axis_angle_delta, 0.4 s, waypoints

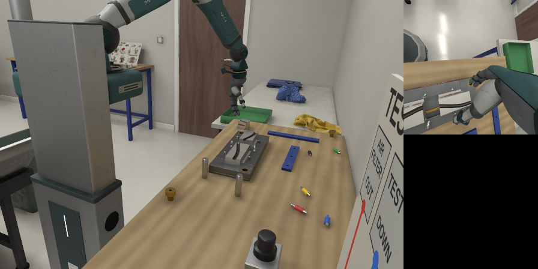R 499 -330 160, -36 -46 -81, 65 49 -57, 83, tips 15 -2 125, 21 96 126, 4 95 125. Base. Camera -626 -665 490, 85 38 -36, 43 -90 4

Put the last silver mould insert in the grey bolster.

position: 10.6 2.7 -1.8; rotation: -0.08 -0.65 -0.76 26.2; gripper: 8.3; thumb: 0.0 0.0 0.0; index: 0.0 -0.1 0.0; middle: 0.0 0.0 0.0
base: 0.0 0.0 0.0
